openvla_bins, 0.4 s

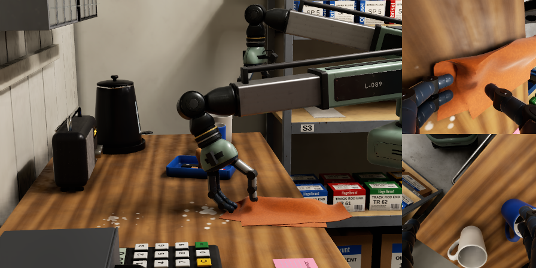R 172 -129 1908, 2 97 22, -67 18 -72, 126, tips 0 -75 146, 12 74 147, -12 74 147. L 92 151 1378, 47 88 1, 80 -42 -43, 41, tips 0 30 146, 12 -28 147, -12 -28 146. Camera 1365, -1 -97 -22

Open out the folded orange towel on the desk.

128 128 128 128 128 128 255 128 128 128 128 128 128 128 128 128 178 127 128 127 130 128 86 128 128 128 128 128 128 128 128 128
